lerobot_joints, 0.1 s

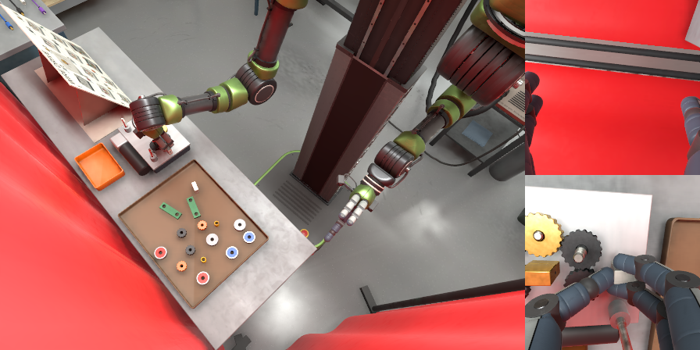R joints 14 7 102 -34 -103 -120, 458 -365 921, -14 13 -98, -4 99 14, 0, tips 0 -5 141, 12 9 146, -12 0 142. L joints -6 -55 140 -10 -31 13, 357 217 1071, 100 0 7, 7 0 -100, 126, tips 0 75 145, 12 -74 147, -12 -74 147. Torso joints 696. Base. Camera 694 193 1857, -36 -24 -90, -67 74 7
{"right_j1.pos": 14.4, "right_j2.pos": 7.3, "right_j3.pos": 102.2, "right_j4.pos": -33.6, "right_j5.pos": -103.0, "right_j6.pos": -119.7, "right_grip.pos": 0, "right_thumb_x.pos": 0.0, "right_thumb_y.pos": -5.5, "right_thumb_z.pos": 141.4, "right_index_x.pos": 11.5, "right_index_y.pos": 9.4, "right_index_z.pos": 145.7, "right_middle_x.pos": -11.5, "right_middle_y.pos": 0.4, "right_middle_z.pos": 142.1, "left_j1.pos": -6.5, "left_j2.pos": -55.2, "left_j3.pos": 140.0, "left_j4.pos": -10.3, "left_j5.pos": -31.3, "left_j6.pos": 12.7, "left_grip.pos": 100, "left_thumb_x.pos": 0.0, "left_thumb_y.pos": 75.2, "left_thumb_z.pos": 145.4, "left_index_x.pos": 11.5, "left_index_y.pos": -74.0, "left_index_z.pos": 146.6, "left_middle_x.pos": -11.5, "left_middle_y.pos": -74.0, "left_middle_z.pos": 146.6, "t1.pos": 696.1, "forward.pos": 0.0, "left.pos": 0.0, "turn_left.pos": 0.0}

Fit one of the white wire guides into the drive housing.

{"right_j1.pos": 14.0, "right_j2.pos": 7.1, "right_j3.pos": 102.2, "right_j4.pos": -34.0, "right_j5.pos": -103.3, "right_j6.pos": -119.6, "right_grip.pos": 0, "right_thumb_x.pos": 0.0, "right_thumb_y.pos": 8.2, "right_thumb_z.pos": 134.5, "right_index_x.pos": 11.5, "right_index_y.pos": -6.4, "right_index_z.pos": 138.8, "right_middle_x.pos": -11.5, "right_middle_y.pos": -7.6, "right_middle_z.pos": 139.2, "left_j1.pos": -6.7, "left_j2.pos": -55.1, "left_j3.pos": 140.3, "left_j4.pos": -10.5, "left_j5.pos": -31.7, "left_j6.pos": 13.0, "left_grip.pos": 100, "left_thumb_x.pos": 0.0, "left_thumb_y.pos": 75.2, "left_thumb_z.pos": 145.4, "left_index_x.pos": 11.5, "left_index_y.pos": -74.1, "left_index_z.pos": 146.5, "left_middle_x.pos": -11.5, "left_middle_y.pos": -74.1, "left_middle_z.pos": 146.5, "t1.pos": 695.2, "forward.pos": 0.0, "left.pos": 0.0, "turn_left.pos": 0.0}
